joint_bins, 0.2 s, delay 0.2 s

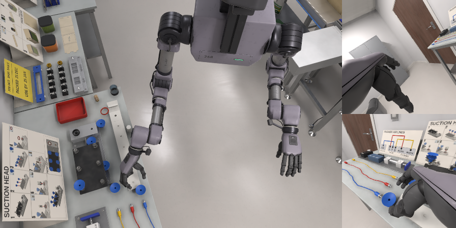R joints -4 7 101 -7 -50 68, 520 -323 80, 44 37 -82, 64 -76 0, 60, tips 15 9 124, 24 84 125, 5 84 125, -11 40 66, -27 37 60. L joints -30 12 134 -2 -37 14, 399 300 182, 50 0 -87, -87 0 -50, 96, tips 15 12 123, 26 -105 124, 5 -106 125, -16 -106 122, -40 -102 103. Torso joints 578. Base. Camera 858 -135 1306, -50 -5 -87, -12 99 1

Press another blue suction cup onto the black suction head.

131 124 114 123 138 130 160 128 128 128 128 128 128 128 128 128 128 128 128 128 128 128 128 128 128 128 128 128 255 128 128 128 128 128 128 128 128 128 128 128 128 128 128 128 128 128 128 128
